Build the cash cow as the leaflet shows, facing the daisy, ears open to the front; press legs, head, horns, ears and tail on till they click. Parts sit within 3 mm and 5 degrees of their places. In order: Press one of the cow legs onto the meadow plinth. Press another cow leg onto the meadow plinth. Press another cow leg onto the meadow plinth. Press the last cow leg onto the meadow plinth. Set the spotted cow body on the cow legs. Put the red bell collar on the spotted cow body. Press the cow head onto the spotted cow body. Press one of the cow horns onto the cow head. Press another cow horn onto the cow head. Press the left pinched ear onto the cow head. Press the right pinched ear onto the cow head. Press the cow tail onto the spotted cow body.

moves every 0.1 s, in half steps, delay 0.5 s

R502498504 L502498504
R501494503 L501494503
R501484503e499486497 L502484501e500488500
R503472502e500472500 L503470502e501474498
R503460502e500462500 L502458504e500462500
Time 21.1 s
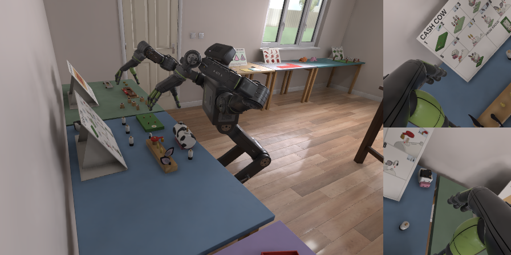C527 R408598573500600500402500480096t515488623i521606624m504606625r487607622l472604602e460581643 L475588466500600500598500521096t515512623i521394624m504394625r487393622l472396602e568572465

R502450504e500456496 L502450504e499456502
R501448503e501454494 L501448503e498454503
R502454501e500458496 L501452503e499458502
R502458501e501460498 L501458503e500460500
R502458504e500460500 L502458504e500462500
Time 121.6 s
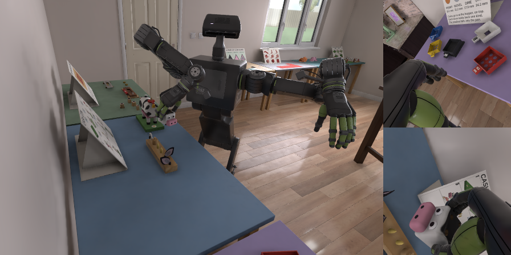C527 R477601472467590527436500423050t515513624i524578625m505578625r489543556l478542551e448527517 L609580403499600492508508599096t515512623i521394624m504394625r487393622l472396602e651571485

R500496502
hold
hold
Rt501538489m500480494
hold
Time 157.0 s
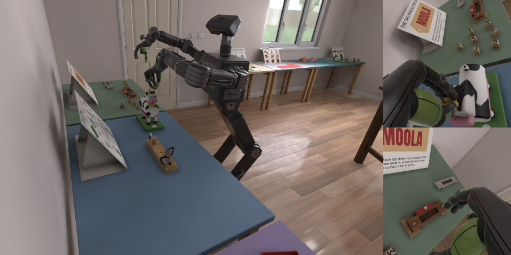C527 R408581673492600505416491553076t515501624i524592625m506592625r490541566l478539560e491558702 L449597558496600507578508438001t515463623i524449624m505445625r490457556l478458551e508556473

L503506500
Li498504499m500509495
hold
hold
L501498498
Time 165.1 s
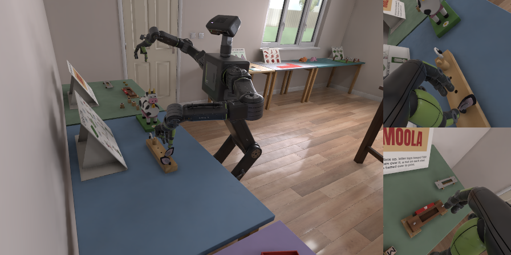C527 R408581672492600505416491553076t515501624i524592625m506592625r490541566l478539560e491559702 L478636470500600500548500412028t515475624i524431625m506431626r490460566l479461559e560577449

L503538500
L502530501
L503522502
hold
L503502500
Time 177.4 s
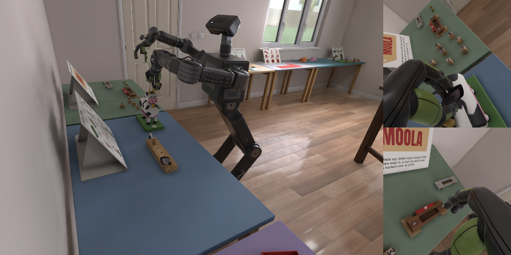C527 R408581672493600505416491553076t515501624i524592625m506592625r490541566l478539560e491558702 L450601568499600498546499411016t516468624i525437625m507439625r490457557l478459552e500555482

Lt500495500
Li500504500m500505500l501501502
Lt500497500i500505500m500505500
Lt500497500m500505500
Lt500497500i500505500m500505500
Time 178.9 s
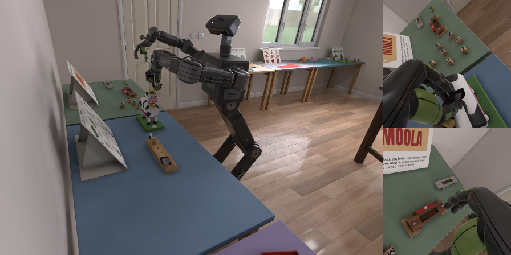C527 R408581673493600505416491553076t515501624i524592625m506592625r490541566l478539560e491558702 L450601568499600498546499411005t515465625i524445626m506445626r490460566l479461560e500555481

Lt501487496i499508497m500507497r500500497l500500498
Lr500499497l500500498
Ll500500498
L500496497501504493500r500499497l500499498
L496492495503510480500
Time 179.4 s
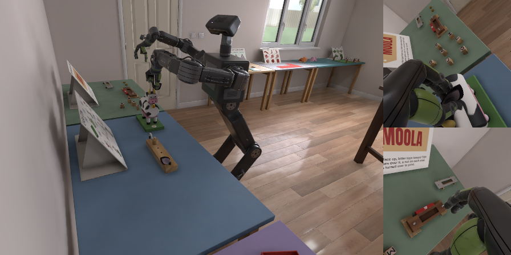C527 R408581673493600505416491553076t515501624i524592625m506592625r490541566l478539560e491558702 L450601568499600498546499411003t515463624i524445626m505446625r490460561l479460555e500555481

L495490496503512480500
L500494497503508490500r500499499l500499499
hold
Lt502487495r500498499l500499499
L504496498
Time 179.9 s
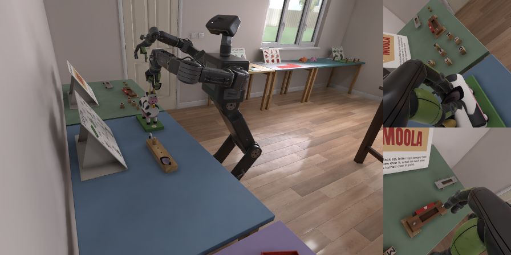C527 R408581673492600505416491553076t515501624i524592625m506592625r490541566l478539560e491558702 L450600567508600499542496409003t515463624i524445625m507445625r490459557l478460552e499557483

hold
L501498498
hold
L500502500499496494500
L500504500497494490500
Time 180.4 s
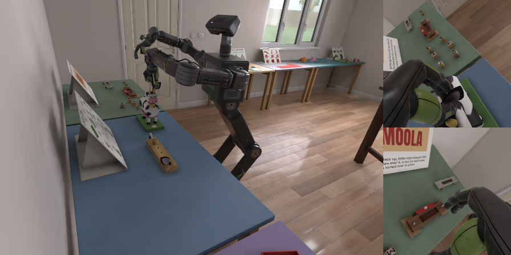C527 R408581673492600505416491553076t515501624i524592625m506592625r490541566l478539560e491558702 L450600567511599500539496408003t515463624i524445625m507445625r490457556l478458551e498558484

L500508500498496493500
L500510500
hold
L502500497500500500500
Lt502484495i498508497m499508496
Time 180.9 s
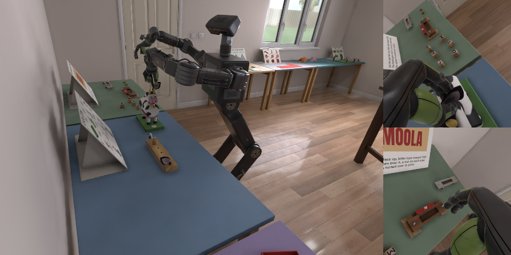C527 R408581673493600505416491553076t515501624i524592625m506592625r490541566l478539560e491558702 L449600567514599499541493409003t515463624i524445625m507446625r490457556l478458551e497558485

Lt503483494i498509496
Lt502487495i498507497m499507496
Lt501496499i499502499m500502499
L504496498t500501500i500499500m500499500
Lt500503500i500497500m500497500
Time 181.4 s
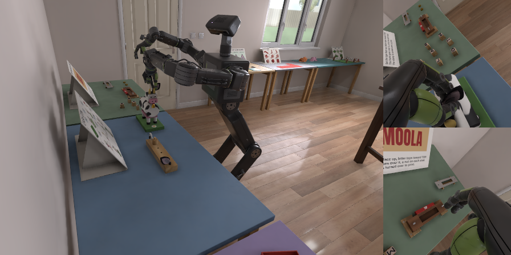C527 R408581673492600505416491553076t515501624i524592625m506592625r490541566l478539560e491558702 L449601567516599499542493409003t515463624i524445625m506446625r490457556l478458551e496559486

Lt500505500i500495500m500495500
Lt500512500i501488500m500487500r500500503l501501504
Lt500508500i500490500m500487500r500501504l500501503
Lt500504500i500494500m500493500r500502507l501502506
L501498498m500499500r500501504l500500503
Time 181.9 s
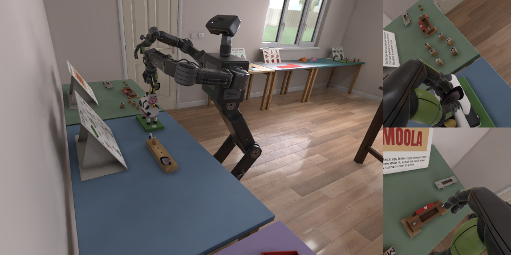C527 R408581673493600505416491553076t515501624i524592625m506592625r490541566l478539560e491558702 L449601567516599499542492409008t515465624i524443625m506443625r490457556l478458551e496558486

L501496498r500499503l500500503
L503484500m500501500r500500502l500500502
L504470498
L504456498e501474508
L504442495r500501501l500500501
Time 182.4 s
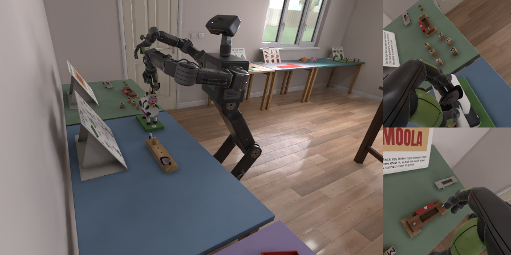C527 R408581673492600505416491553076t515501624i524592625m506592625r490541566l478539560e491558702 L449601567516599499542492409027t515474624i524432625m506431625r490459562l479460556e496558486

L510434475r500501501
L518434448500500503500r500501502
L524450423500498503500l501501501
L529472406500498503500e550496442
L530488399e555508439
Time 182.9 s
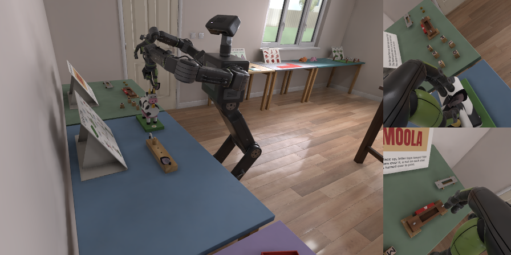C527 R408581673493600505416491553076t515501624i524592625m506592625r490541566l478539560e491559702 L449592567516599499542492409026t515474624i524432625m506432625r490459565l478460558e497554486

L529496401500500503500e557514443
L529498401500498503500e558516448
L529498401e559516452
L529498404499500502500
L529496401499500504500
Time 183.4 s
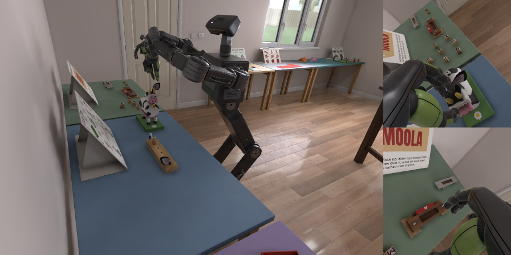C527 R408580672492600505416491553076t515501624i524592625m506592625r490541566l478539560e491558702 L455581546513599499543494410026t515474624i524432625m506432625r490460566l479461560e509552473

L527498400
L526500401499498502500
L526500401499498502500e553510478
L526498401500498503500e550508481
L527498402e542512485
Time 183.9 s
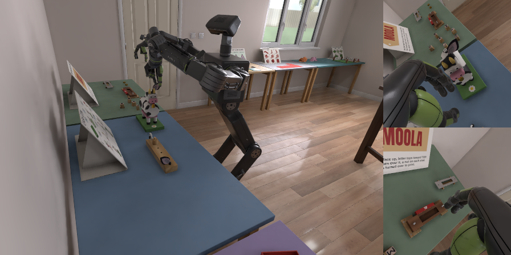C527 R408581673493600505416491553076t515501624i524592625m506592625r490541566l478539560e491558702 L463581516509600500544496410026t515474624i524432625m506432625r490460566l479461560e526557459

L527504402499500502500e540510488
L527518407498500503500
L526534414498498503500
L521556427500498503500
L517574442500500503500
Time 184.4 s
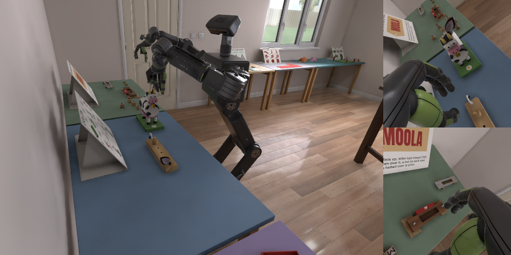C527 R408581672492600505416491553076t515501624i524592625m506592625r490541566l478539560e491558702 L468581491507600500545497411026t515474624i524432625m506432625r490460566l479461560e541561453

L515586454498498503500
L518588461498498503500
L518590463500500503500
L515592464500498503500
L514592465499498504500e517516498
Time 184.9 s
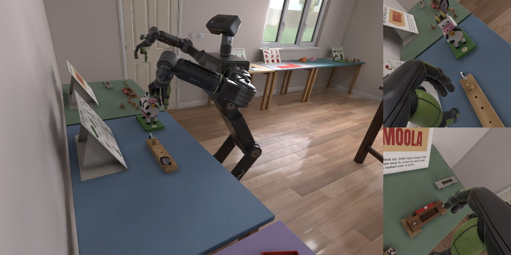C527 R408581672492600505416491553076t515501624i524592625m506592625r490541566l478539560e491558702 L474594469504600500546498411026t515474624i524432625m506432625r490460566l479461560e551567450

L513590467e513514500
L509580472e506518502
L506566479500498503500e497518500
L503536490e496506499
L502510497499500502500
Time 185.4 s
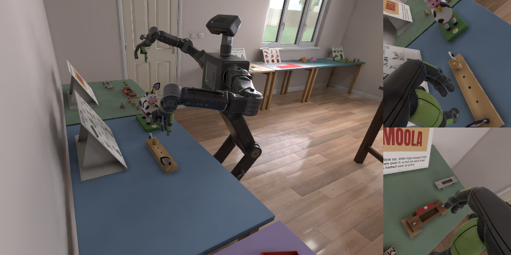C527 R408581672492600505416491553076t515501624i524592625m506592625r490541566l478539560e491558702 L478620459502600500548499412026t515474624i524432625m506432625r490460566l479461560e558574449

hold
hold
hold
hold
L500498503
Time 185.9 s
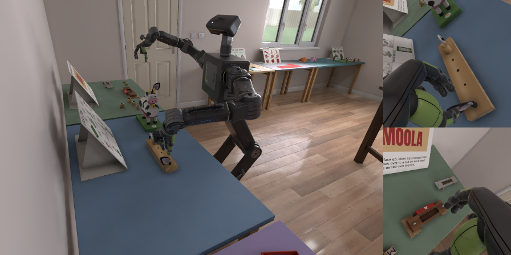C527 R408581672493600505416491553076t515501624i524592625m506592625r490541566l478539560e491559702 L479634454500600500548500412026t515474624i524432625m506432625r490460566l479461560e559577449

hold
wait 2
L503520500
L504542498
L503552500
L503548500
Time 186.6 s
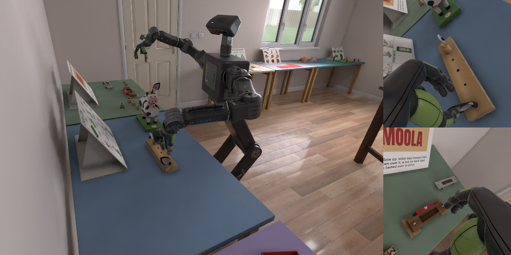C527 R408581672492600505416491553076t515501624i524592625m506592625r490541566l478539560e491558702 L479634454500600500548500412026t515474624i524432625m506432625r490460566l479461560e559576449

L502538501
L500526503
L502512501
hold
L502498501
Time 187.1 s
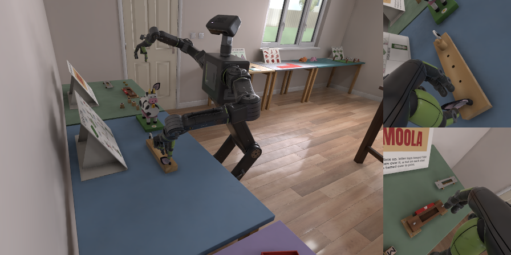C527 R408581672492600505416491553076t515501624i524592625m506592625r490541566l478539560e491558702 L479643454500600500548500412026t515474624i524432625m506432625r490460566l479461560e557579450

L502498501
Lt500496500i500505500m500505500
hold
Lt500496500i500505500m500505500
Lt500497500i500505500m500505500
Lt500497500i500505500m500505500
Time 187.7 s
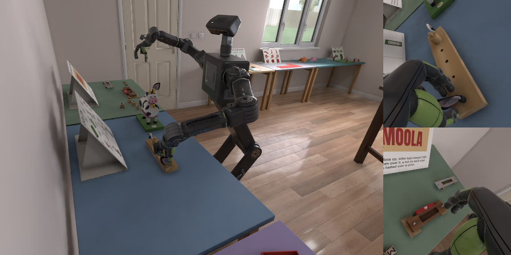C527 R408581672492600505416491553076t515501624i524592625m506592625r490541566l478539560e491558702 L479649454500600500548500412026t515474624i524432625m506432625r490460566l479461560e557581450

Lt500497500i500505500m500505500
Lt500496500i500505500m500505500
Li500505500m500505500
Lt500496500i500506500m500505500
Lt500497499i499502499m500502499
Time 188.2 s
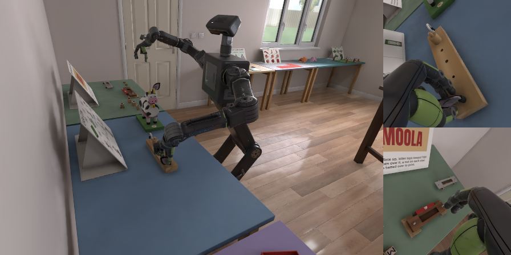C527 R408581672492600505416491553076t515501624i524592625m506592625r490541566l478539560e491558702 L479649454500600500548500412012t515468624i524441625m506441625r490460566l479461560e557581450

Lt501488496i498505497m500505497r500499498l500499498
Lt502480493i497508496m499508495r500500497l500500497
Lt502479492i498510496m499509495l501500497
Li498511496m499510495r500500497l501500497
Lr500500497
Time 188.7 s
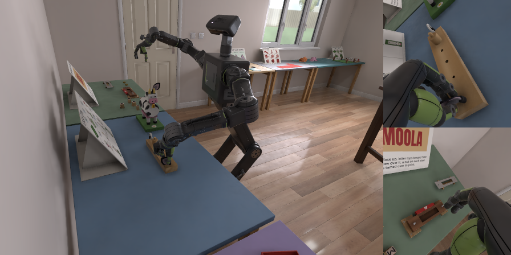C527 R408581672492600505416491553076t515501624i524592625m506592625r490541566l478539560e491558702 L479648454500600500548500412006t515466625i525445626m506445626r490460566l479461560e557581450

Lr500500497l500500498
Lt502480492r500500497l500500498
hold
L503492500r500500497l500499498
L503486500
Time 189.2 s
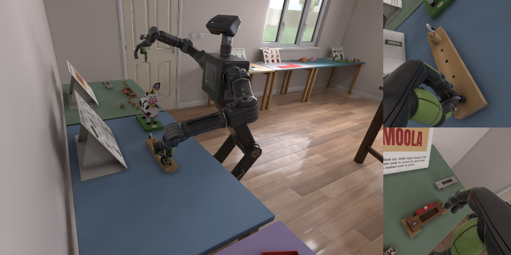C527 R408581672492600505416491553076t515501624i524592625m506592625r490541566l478539560e491558702 L479649454500600500548500412003t515464624i524446625m506446625r491460562l479461556e557581450

L503480500
L496476505r499499499l500499499
L465468519
L433460534
L420458542r500498499l500499499
L419458546e430486512
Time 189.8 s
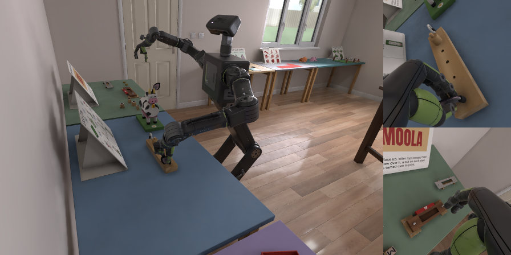C527 R408581672492600505416491553076t515501624i524592625m506592625r490541566l478539560e491558702 L479647454500600500548500412003t515464624i524446625m507446625r491460558l479460553e557580450

L425460551500500500500
L429460556
L434462560
L435462564
L441464570
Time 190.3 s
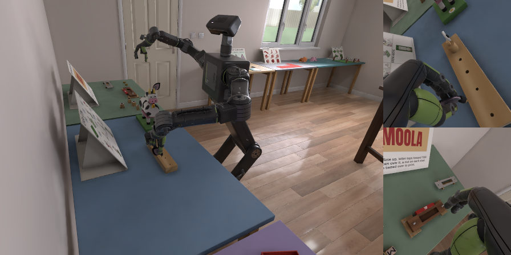C527 R408581672493600505416491553076t515501624i524592625m506592625r490541566l478539560e491559702 L464638461500600500548500412003t515464624i524446625m507446625r490459557l478458551e543579452

L445462574
L450462578e448478528
L454464583
L462462585
L470462585
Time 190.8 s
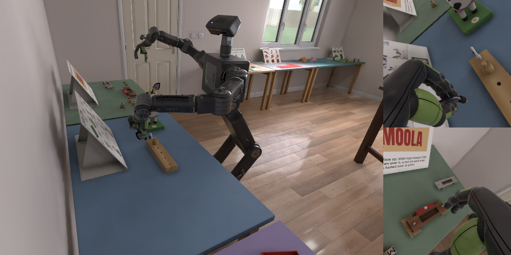C527 R408581672492600505416491553076t515501624i524592625m506592625r490541566l478539560e491559702 L445627478501600500548500412003t515464624i524446625m507446625r490458556l478458551e526576458

L475464584e461482531
L480464588502500501500e463474532
L488462587
L496460590
L506458590
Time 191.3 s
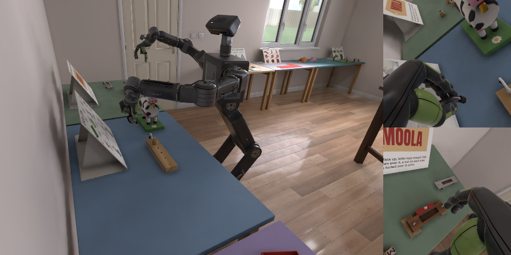C527 R408581673493600505416491553076t515501624i524592625m506592625r490541566l478539560e491559702 L431617503500600500548499412003t515464624i524446625m507445625r490458556l478458551e513571466

L512456593
L519456590e481468528
L524456587e482462529
L530456582e488464526
L536458578502502501500e488466526
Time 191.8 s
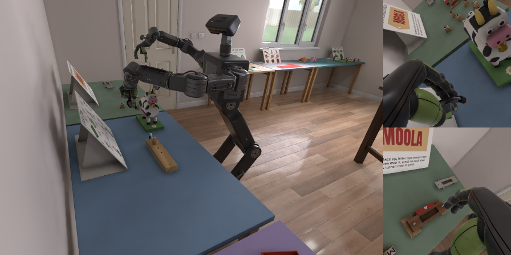C527 R408581673493600505416491553076t515501624i524592625m506592625r490541566l478539560e491558702 L427608526500600500548500412003t515464624i524446625m507445625r490458556l478458551e504564474

L529478568
L520498553
L509504527
L504500508
hold
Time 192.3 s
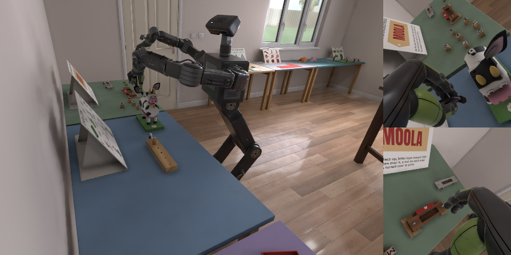C527 R408581673493600505416491553076t515501624i524592625m506592625r490541566l478539560e491559702 L433596550500600500548500412003t515464624i524446625m507445625r490458556l478458551e501554481

hold
hold
hold
L504498498
L504498495
